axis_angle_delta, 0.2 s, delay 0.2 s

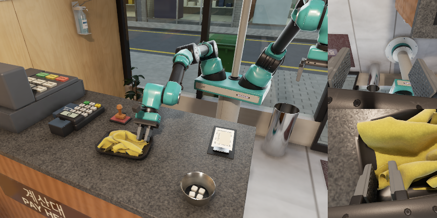R 976 -57 895, 67 19 -72, 28 -96 0, 21. L 657 447 1147, 0 0 -100, 0 -100 0, 94. Camera 1500 394 1423, -72 -48 -50, -55 83 -1

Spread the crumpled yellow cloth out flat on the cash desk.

right position: 0.0 0.0 -0.1; rotation: -0.65 0.76 0.02 0.5; gripper: 0.6
left position: 0.0 0.0 0.0
